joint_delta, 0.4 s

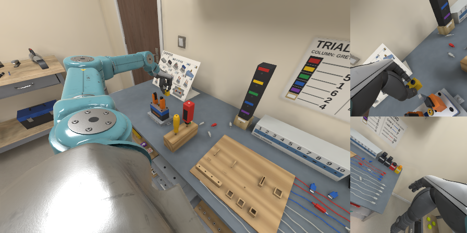R joints 117 93 -73 115 -88 92 -158, 369 -448 405, 0 0 -100, 100 0 0, 96, tips 15 -12 123, 21 106 124, 4 106 125. L joints 82 96 -87 68 107 -47 -21, 381 707 189, 0 0 -100, -97 -23 0, 8, tips 15 -30 125, 15 -62 126, 7 -45 63. Torso joints 377. Base. Head 61 40. Camera 87 74 583, 37 67 -65, 87 -49 0

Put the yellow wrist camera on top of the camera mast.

Rt500500500 L482492465461566531432492t501486496i502514496m500501501
